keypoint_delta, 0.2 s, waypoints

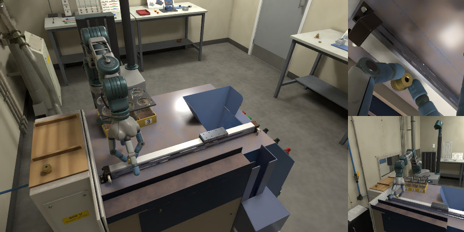R -159 628 560, 10 97 -23, 91 0 40, 14, tips 0 -16 157, 106 0 151, 0 17 157, -109 0 150. Base. Camera 696, 1 62 79, 100 -1 0

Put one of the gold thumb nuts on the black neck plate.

R499502501513501507487501496t500503499i499500501m500493497r498500498 B500500500
